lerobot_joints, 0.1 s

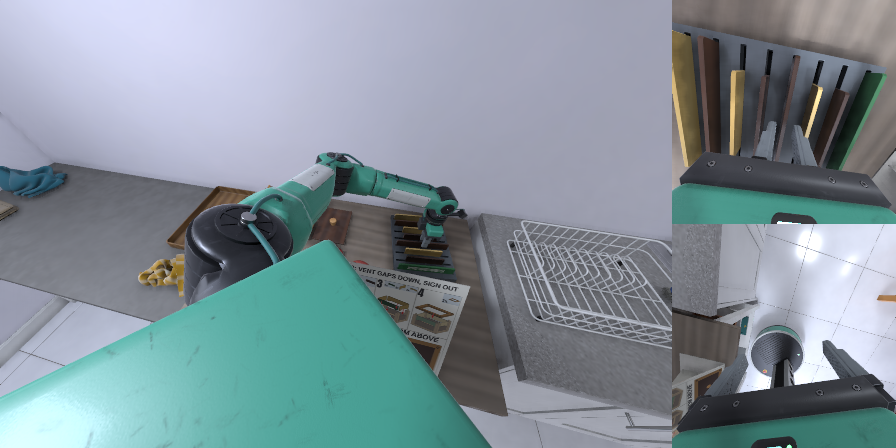R joints 76 73 -78 130 86 -91 76, 430 -331 292, 0 0 -100, -34 -94 0, 110. L joints 64 42 -85 72 75 -72 -7, 664 335 60, 0 0 -100, -62 -78 1, 24. Torso joints 822. Base. Head 58 48. Camera 98 66 751, 35 57 -75, 85 -53 0
{"right_j1.pos": 76.2, "right_j2.pos": 73.2, "right_j3.pos": -78.1, "right_j4.pos": 129.7, "right_j5.pos": 86.0, "right_j6.pos": -91.4, "right_j7.pos": 75.8, "right_grip.pos": 100, "left_j1.pos": 64.2, "left_j2.pos": 41.9, "left_j3.pos": -84.9, "left_j4.pos": 71.8, "left_j5.pos": 75.5, "left_j6.pos": -72.4, "left_j7.pos": -7.3, "left_grip.pos": 22, "t1.pos": 821.6, "forward.pos": 0.0, "left.pos": 0.0, "turn_left.pos": 0.0, "pan.pos": 58.0, "tilt.pos": 48.1}

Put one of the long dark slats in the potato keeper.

{"right_j1.pos": 76.2, "right_j2.pos": 73.2, "right_j3.pos": -78.1, "right_j4.pos": 129.7, "right_j5.pos": 86.0, "right_j6.pos": -91.4, "right_j7.pos": 75.8, "right_grip.pos": 100, "left_j1.pos": 62.8, "left_j2.pos": 40.7, "left_j3.pos": -84.9, "left_j4.pos": 69.5, "left_j5.pos": 74.9, "left_j6.pos": -70.8, "left_j7.pos": -8.2, "left_grip.pos": 22, "t1.pos": 821.7, "forward.pos": 0.0, "left.pos": 0.0, "turn_left.pos": 0.0, "pan.pos": 57.9, "tilt.pos": 48.1}
